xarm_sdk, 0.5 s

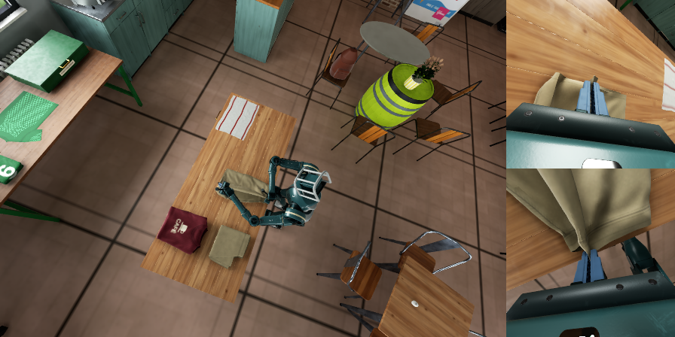R 271 97 851, 0 -13 -99, -13 -98 13, 3. L 717 158 870, 58 -33 -75, 0 -91 40, 4. Base. Camera 500 635 2724, 0 -37 -93, -92 -37 15
right.set_servo_cartesian([270.8, 97.5, 851.0, 172.5, -1.2, -7.3])
right.set_gripper_position(22)
left.set_servo_cartesian([717.4, 158.4, 869.7, 151.5, -31.9, 15.7])
left.set_gripper_position(33)
base.move(0.0, 0.0, 0.0)

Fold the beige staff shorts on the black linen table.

right.set_servo_cartesian([269.7, 116.0, 833.3, 171.1, -1.6, -8.7])
right.set_gripper_position(19)
left.set_servo_cartesian([717.4, 191.0, 839.0, 147.4, -30.2, 17.8])
left.set_gripper_position(46)
base.move(0.0, -0.2, 0.0)
